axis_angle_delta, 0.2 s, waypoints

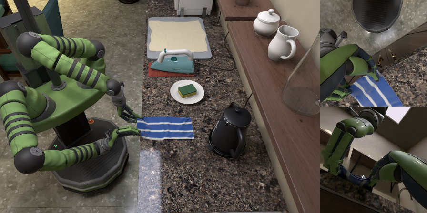R 564 97 21, 67 74 -2, 1 1 100, 0, tips 15 36 146, 23 50 143, 6 48 144. L 492 174 18, 59 52 -62, 41 46 79, 0, tips 14 -36 146, 22 -50 144, 6 -50 143. Camera 1096 -303 991, -45 47 -76, 72 70 1

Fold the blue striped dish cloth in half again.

right position: -0.4 -0.4 0.4; rotation: -0.74 0.68 0.00 4.3; gripper: 0.1; thumb: 0.1 1.5 -0.1; index: -0.2 -0.8 -0.3; middle: 0.0 -0.5 -0.2
left position: -0.4 -0.5 0.6; rotation: -0.71 0.65 -0.27 1.9; thumb: 0.2 -1.3 -0.1; index: -0.2 0.9 -0.4; middle: 0.0 0.3 -0.1
